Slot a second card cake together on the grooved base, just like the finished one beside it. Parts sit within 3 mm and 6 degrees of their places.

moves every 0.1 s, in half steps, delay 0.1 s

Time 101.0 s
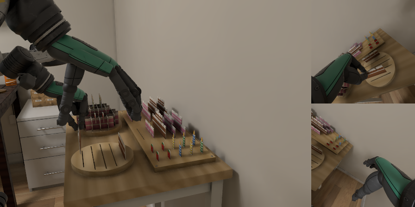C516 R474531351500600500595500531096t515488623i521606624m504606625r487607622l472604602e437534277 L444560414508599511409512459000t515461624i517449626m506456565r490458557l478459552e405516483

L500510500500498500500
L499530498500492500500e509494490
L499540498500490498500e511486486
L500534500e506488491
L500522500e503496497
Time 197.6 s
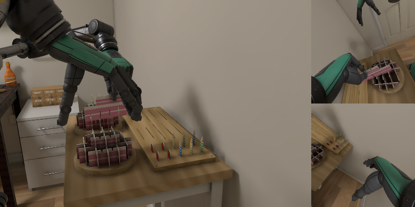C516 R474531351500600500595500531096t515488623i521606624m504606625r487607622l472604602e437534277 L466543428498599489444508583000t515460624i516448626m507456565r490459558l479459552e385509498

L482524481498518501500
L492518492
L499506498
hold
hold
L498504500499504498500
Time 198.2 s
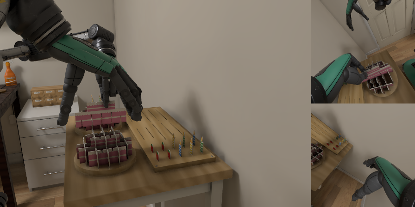C516 R474531351500600500595500531096t515488623i521606624m504606625r487607622l472604602e437534277 L462547424495599488454509588000t515460624i516448626m507456565r490459558l479459552e386512497

L496510501497506495500
L495512503497506493500
L497512503497504493500
L500518502497504495500
L500526500499502498500
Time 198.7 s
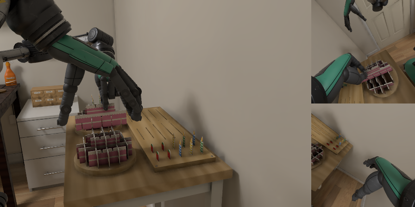C516 R474531351500600500595500531096t515488623i521606624m504606625r487607622l472604602e437534277 L462549424499599486458512590000t515460624i516448626m507456565r490459558l479459552e385514498

L500528500
L498526500
L498516500
hold
hold
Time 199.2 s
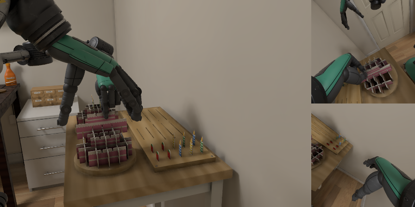C516 R474531351500600500595500531096t515488623i521606624m504606625r487607622l472604602e437534277 L461555424500599485459513590000t515460624i516448626m507456565r490459558l479459552e384517499

hold
L500506500
L500512502500498502500
L500516502e500498500
L500516500
L500518500
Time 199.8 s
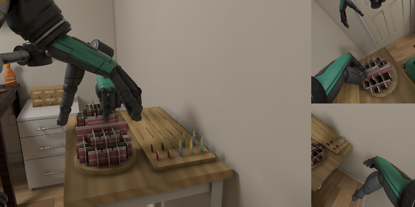C516 R474531351500600500595500531096t515488623i521606624m504606625r487607622l472604602e437534277 L462558425499599485458513590000t515460624i516448626m507456565r490459558l479459552e384518499

L500518500
L500522502
L500526502
L498526500
L498524500t501495499r499499499
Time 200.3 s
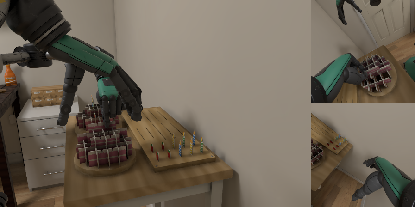C516 R474531351500600500595500531096t515488623i521606624m504606625r487607622l472604602e437534277 L462563425499599485458513590000t515458623i517449625m507456565r490459558l478459552e384520499

L500520500m500500499
L502516500
L502510500l501500500
hold
Lt501496499i501504499
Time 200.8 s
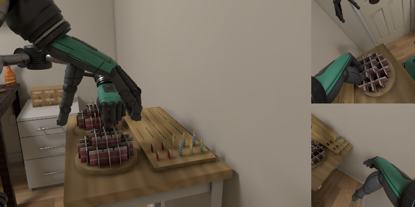C516 R474531351500600500595500531096t515488623i521606624m504606625r487607622l472604602e437534277 L461567424499599485458513590000t514458624i517449625m507455565r490458557l478459552e384521499

L500502502i501505498
Li501505498
Lt501496499i501506498
Ri499500500m500493500r500499500
Ri497500500m500467494r500480501l501492504
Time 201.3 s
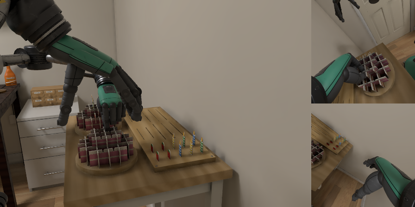C516 R474531351500600500595500531096t515488623i521606624m504606625r487607622l472604602e437534277 L461568425499599485458513590000t515458624i517449625m507456564r490458557l478459552e384521499

Ri495500500m501445473r501448487l503463506
Ri495500500m502450457r502438457l507439486
Rm502474462r502460447l506448460
Rm501493479l504475456
Rm500498493r501499488l500497471
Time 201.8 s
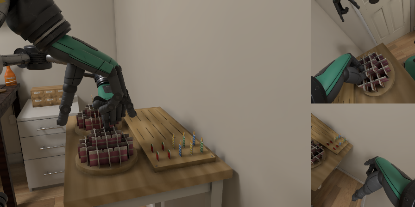C516 R474531351500600500595500531072t515488623i515605624m506545585r489540582l478542589e437534277 L461568425499599485458513590000t514459624i517447626m507456564r490458557l478459552e384521499

Rm500499495r500500498l500500492
Rm500500496r500500498l501500498
Rr500500498l501500498
Rr500500498l500500498
Rr500500498l500500499
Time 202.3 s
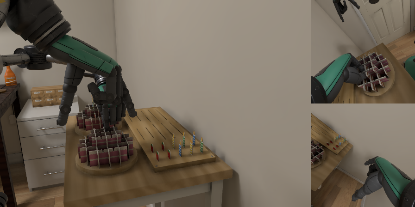C516 R474531351500600500595500531072t515488623i515605624m506544574r490540567l479539560e437534277 L461568425499599485458513590000t514459624i517447626m507456564r490458557l478459552e384521499

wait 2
R506510526499500498500t500503501i500491502e512492511 Lt501496499i501506498
R512520552t500509502i500486502e525484524 L500498500t500499500i500502500
R519530574497502497500t500511501i500484501e539488542 L500480500t500501500i500499500
R522538588497504495500t500512500i500488500e546492556 L502458500t500503500
R525540594497504493500t500510500i500489500e549502569 L501430504500500498500t500503500i500495501
